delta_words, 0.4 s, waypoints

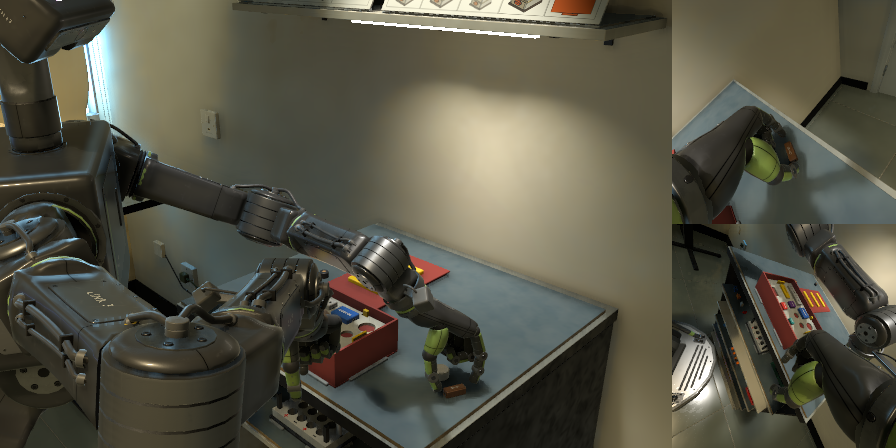R -59 536 746, 0 100 0, 14 -1 99, 24, tips 15 20 124, 15 74 125, 7 44 74, -10 40 66, -22 39 60. L 170 605 834, 6 98 -17, -95 0 -32, 30, tips 16 -16 124, 15 -78 125, 7 -43 74, -10 -40 66, -22 -39 59. Base. Camera 640, -1 38 92, 100 2 0

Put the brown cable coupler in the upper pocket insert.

R right 0 close 1t500499500i500500500m500500500r500500500l500500499 L down 13 away 1 tipaway 0 close 6t500494500i500506500m500500499r500500500l500500500 B500500500
